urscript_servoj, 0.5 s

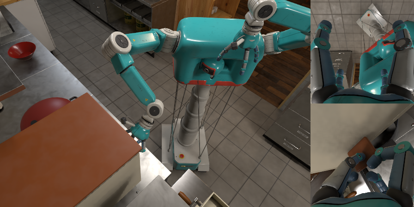R joints 106 69 -122 110 56 -68 -61, 533 -423 274, 50 -49 -71, -50 50 -70, 7, tips 0 -1 124, 20 0 91, 0 20 91, -20 0 91. L joints 132 33 -68 83 -47 105 -2, 289 -3 582, 0 0 -100, 0 -100 0, 126, tips 0 73 123, 73 0 123, 0 -73 123, -73 0 123. Torso joints 595. Camera 925 -334 1112, -61 2 -79, -2 100 4
servoj([1.8504, 1.2014, -2.1303, 1.9172, 0.9790, -1.1916, -1.0694]) # right
rq_move(240) # right
set_thumb([0.000, -0.001, 0.124]) # right
set_index([0.020, 0.000, 0.091]) # right
set_middle([0.000, 0.020, 0.091]) # right
set_ring([-0.020, 0.000, 0.091]) # right
servoj([2.2972, 0.5826, -1.1870, 1.4451, -0.8130, 1.8277, -0.0366]) # left
rq_move(0) # left
set_thumb([0.000, 0.073, 0.123]) # left
set_index([0.073, 0.000, 0.123]) # left
set_middle([0.000, -0.073, 0.123]) # left
set_ring([-0.073, 0.000, 0.123]) # left
set_torso([0.595])

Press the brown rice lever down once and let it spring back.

servoj([1.8530, 1.2018, -2.1361, 1.9170, 0.9807, -1.1856, -1.0674]) # right
rq_move(255) # right
set_thumb([0.000, 0.006, 0.119]) # right
set_index([0.020, 0.000, 0.090]) # right
set_ring([-0.020, 0.000, 0.090]) # right
servoj([2.2964, 0.5834, -1.1872, 1.4464, -0.8134, 1.8270, -0.0363]) # left
